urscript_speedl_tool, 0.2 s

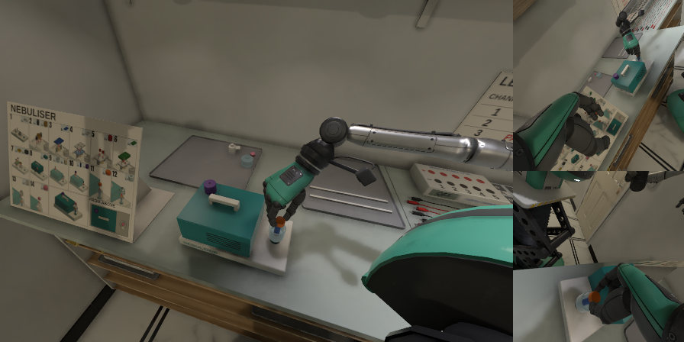R 79 366 276, -1 100 -1, -87 -1 -49, 10, tips 15 30 124, 16 64 125, 7 45 62, -10 43 56, -22 42 51. L -390 130 192, 0 100 -2, -66 -1 -75, 38, tips 15 -20 124, 24 -73 125, 6 -73 125, -10 -40 66, -22 -39 59. Base. Head -31 33. Camera 1309, 4 63 77, 100 -6 0

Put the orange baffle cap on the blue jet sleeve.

speedl(in_tool([-0.004, -0.002, 0.007, 0.00, 0.00, 0.00]), a=5) # right
rq_move(255) # right
set_thumb([0.000, 0.000, 0.000]) # right
set_index([0.000, 0.000, 0.000]) # right
set_middle([0.000, 0.000, 0.000]) # right
set_ring([0.000, 0.000, 0.000]) # right
set_little([0.000, 0.000, 0.000]) # right
speedl(in_tool([0.000, 0.000, 0.000, 0.00, 0.00, 0.00]), a=5) # left
rq_move(154) # left
set_thumb([0.000, 0.000, 0.000]) # left
set_index([0.000, 0.000, 0.000]) # left
set_middle([0.000, 0.000, 0.000]) # left
set_ring([0.000, 0.000, 0.000]) # left
set_little([0.000, 0.000, 0.000]) # left
set_base([0.000, 0.000, 0.00])
set_head([0.00, 0.00])
